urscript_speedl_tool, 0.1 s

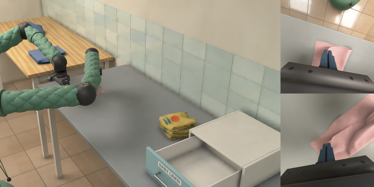R -296 962 2021, 0 100 -4, -98 -1 -18, 2. L -467 966 1908, 4 100 1, -60 1 80, 2. Base. Camera 1020, 0 45 89, 100 -1 0

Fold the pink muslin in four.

speedl(in_tool([-0.063, -0.061, -0.042, -0.03, -0.07, -0.46]), a=5) # right
rq_move(245) # right
speedl(in_tool([0.004, 0.040, -0.037, -0.05, 0.12, 0.00]), a=5) # left
rq_move(250) # left
set_base([0.000, 0.000, 0.00])
